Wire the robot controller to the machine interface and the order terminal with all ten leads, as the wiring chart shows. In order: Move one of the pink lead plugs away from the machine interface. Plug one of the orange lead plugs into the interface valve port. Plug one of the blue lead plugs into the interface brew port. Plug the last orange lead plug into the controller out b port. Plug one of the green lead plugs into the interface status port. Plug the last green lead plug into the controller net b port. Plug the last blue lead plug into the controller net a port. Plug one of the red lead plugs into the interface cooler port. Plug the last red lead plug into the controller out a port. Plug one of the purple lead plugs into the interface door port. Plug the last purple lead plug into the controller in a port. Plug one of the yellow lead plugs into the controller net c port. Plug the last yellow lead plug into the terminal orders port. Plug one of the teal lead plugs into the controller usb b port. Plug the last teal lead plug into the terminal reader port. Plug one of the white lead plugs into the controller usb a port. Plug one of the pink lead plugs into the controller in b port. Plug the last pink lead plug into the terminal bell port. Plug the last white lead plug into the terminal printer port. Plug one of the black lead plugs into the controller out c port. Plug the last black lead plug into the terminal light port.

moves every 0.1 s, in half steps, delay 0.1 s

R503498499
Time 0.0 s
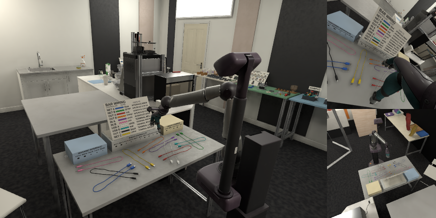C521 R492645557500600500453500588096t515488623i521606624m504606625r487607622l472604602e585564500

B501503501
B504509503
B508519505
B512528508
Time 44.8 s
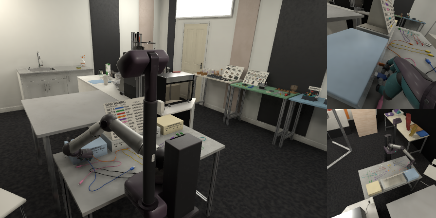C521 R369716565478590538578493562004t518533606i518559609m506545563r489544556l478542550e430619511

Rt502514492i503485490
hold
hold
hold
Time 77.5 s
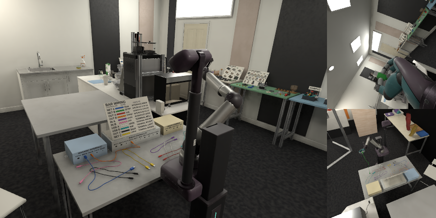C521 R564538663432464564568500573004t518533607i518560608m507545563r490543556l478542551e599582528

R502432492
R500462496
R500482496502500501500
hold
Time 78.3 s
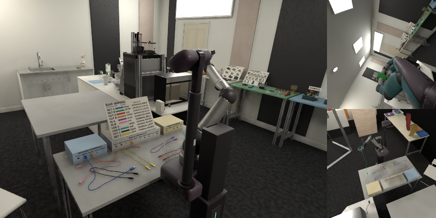C521 R564529662432462563568500573004t518533607i518560608m507545563r490543556l478542551e593577527

hold
hold
hold
hold
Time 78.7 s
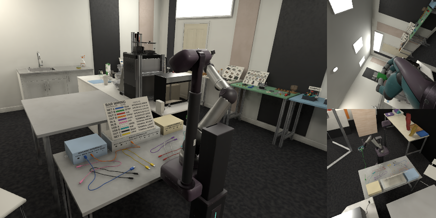C521 R564529662432462563568500573004t517533607i518560608m507545563r490543556l478542551e593577527

hold
hold
hold
hold
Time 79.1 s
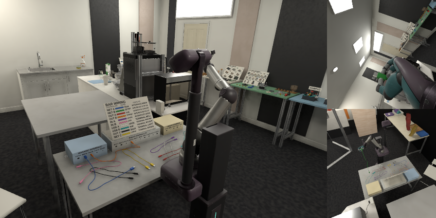C521 R564529662432462563568500573004t518533607i518560608m507545563r490543556l478542551e593577527

hold
hold
hold
hold
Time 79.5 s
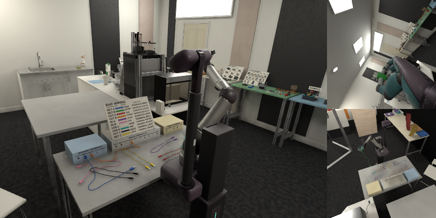C521 R564529662432462563568500573004t518533607i518560608m507545563r490543556l478542551e593577527

hold
hold
hold
hold
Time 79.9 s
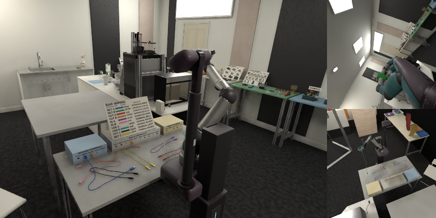C521 R564529662432462563568500573004t517533607i518560608m507545563r490543556l478542551e593577527

hold
hold
hold
hold
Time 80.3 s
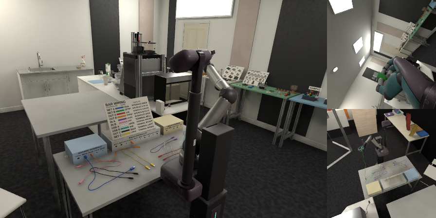C521 R564529662432462563568500573004t517533607i518560608m507545563r490543556l478542551e593577527

hold
hold
hold
hold
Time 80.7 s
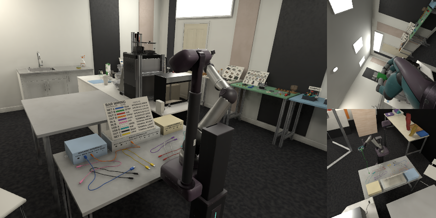C521 R564529662432462563568500573004t517533607i518560608m507545563r490543556l478542551e593577527

hold
hold
hold
hold
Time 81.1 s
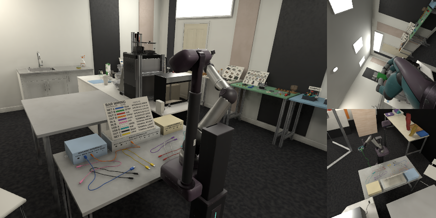C521 R564529662432462563568500573004t518533607i518560608m507545563r490543556l478542551e593577527

hold
hold
hold
hold
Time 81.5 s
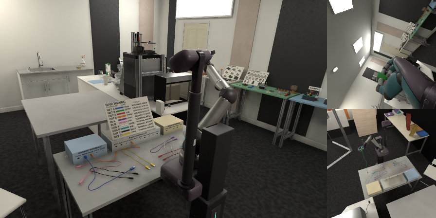C521 R564529662432462563568500573004t517533607i518560608m507545563r490543556l478542551e593577527

hold
hold
hold
hold
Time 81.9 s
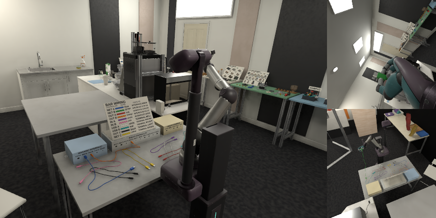C521 R564529662432462563568500573004t517533607i518560608m507545563r490543556l478542551e593577527

hold
hold
hold
hold
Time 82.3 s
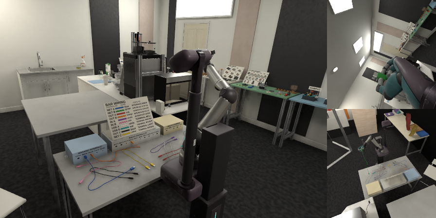C521 R564529662432462563568500573004t517533607i518560608m507545563r490543556l478542551e593577527

hold
hold
hold
hold
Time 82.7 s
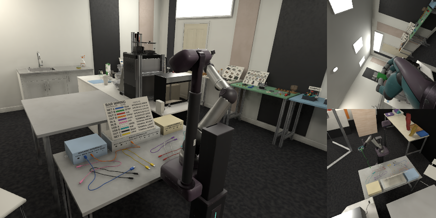C521 R564529662432462563568500573004t518533607i518560608m507545563r490543556l478542551e593577527

hold
hold
hold
hold
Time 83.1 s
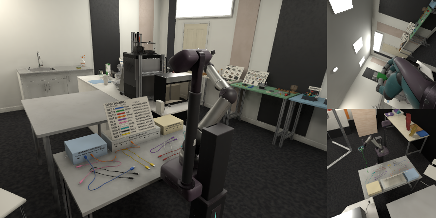C521 R564529662432462563568500573004t517533607i518560608m507545563r490543556l478542551e593577527

hold
hold
hold
hold
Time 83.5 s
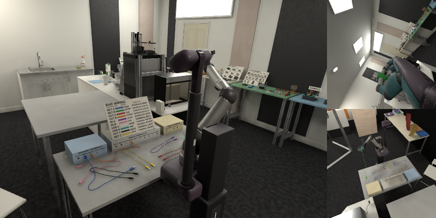C521 R564529662432462563568500573004t517533607i518560608m507545563r490543556l478542551e593577527

hold
hold
hold
hold
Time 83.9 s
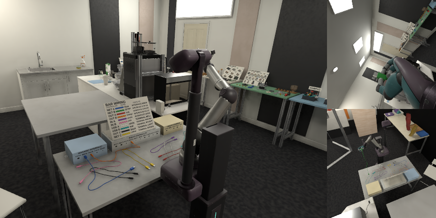C521 R564529662432462563568500573004t517533607i518560608m507545563r490543556l478542551e593577527

hold
hold
hold
hold
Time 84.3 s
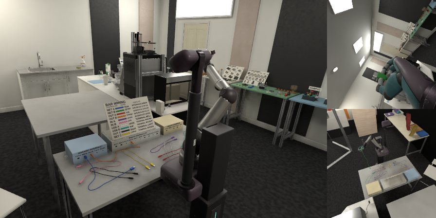C521 R564529662432462563568500573004t518533607i518560608m507545563r490543556l478542551e593577527

hold
hold
hold
hold
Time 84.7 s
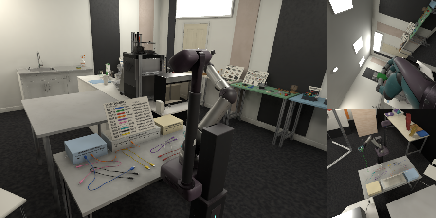C521 R564529662432462563568500573004t517533607i518560608m507545563r490543556l478542551e593577527

hold
hold
hold
hold
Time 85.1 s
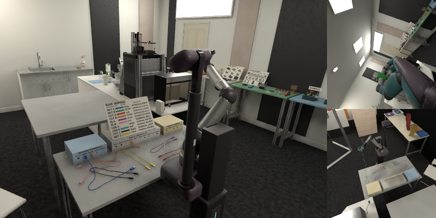C521 R564529662432462563568500573004t517533607i518560608m507545563r490543556l478542551e593577527

hold
hold
hold
hold
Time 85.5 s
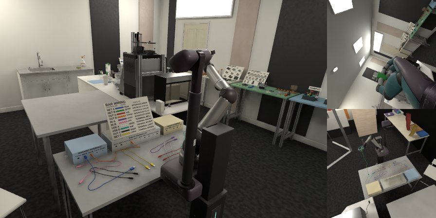C521 R564529662432462563568500573004t517533607i518560608m507545563r490543556l478542551e593577527

hold
hold
hold
hold
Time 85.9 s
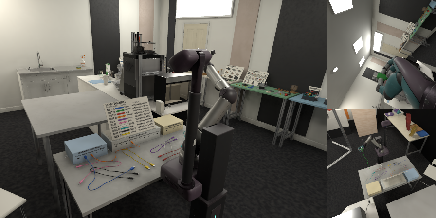C521 R564529662432462563568500573004t517533607i518560608m507545563r490543556l478542551e593577527

hold
hold
hold
hold
